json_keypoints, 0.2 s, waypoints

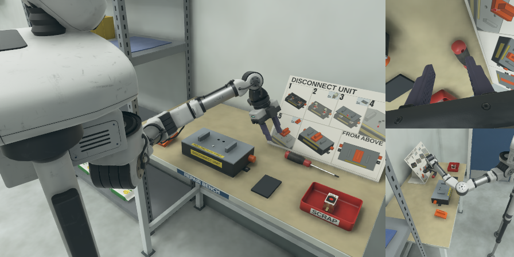R 862 74 106, 24 -36 -90, 97 3 25, 46. Base. Camera 100 -541 649, 47 74 -48, 83 -55 -3
{"arm": {"points": [832.9, 117.5, 214.3, 830.3, 72.8, 98.1, 894.3, 74.6, 114.8]}, "base": [0.0, 0.0, 0.000]}

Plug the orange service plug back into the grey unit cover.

{"arm": {"points": [794.6, 152.1, 233.1, 802.9, 123.6, 112.2, 863.4, 113.3, 136.9]}, "base": [-0.5, 0.1, 0.000]}
